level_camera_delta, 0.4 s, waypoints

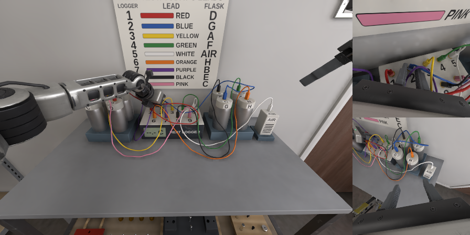R 360 96 357, -33 82 46, 81 0 59, 60. L -76 281 572, 32 72 61, 89 0 -46, 21. Base. Head -3 31. Camera 1192, 0 52 85, 100 0 0

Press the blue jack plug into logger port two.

R500500500501501501500 L500500500500500500479 B500500500 E501500
